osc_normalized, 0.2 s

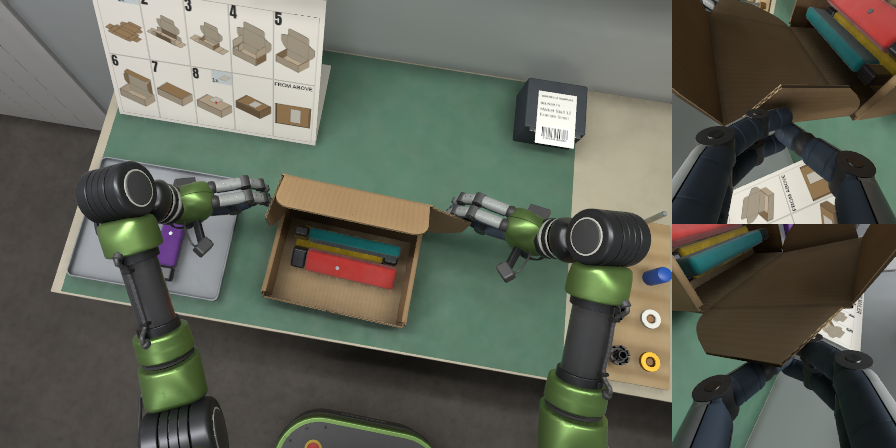R 661 -29 960, 29 86 -42, 14 40 91, 0, tips 0 -2 144, 12 3 146, -12 4 145. L 622 288 963, 41 -81 -43, -20 38 -91, 0, tips 0 2 144, 12 -2 146, -12 -4 145. Base. Camera 391 128 1760, 25 4 -97, 19 -98 1

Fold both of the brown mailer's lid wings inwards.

[-0.043, 0.054, -0.003, 0.000, 0.000, 0.000, 1.00, 0.000, 0.000, 0.000, 0.000, 0.000, 0.000, 0.000, 0.000, 0.000, 0.003, -0.010, -0.002, 0.000, 0.000, 0.000, 1.00, 0.000, 0.000, 0.000, 0.000, 0.000, 0.000, 0.000, 0.000, 0.000, 0.000, 0.000, 0.000]
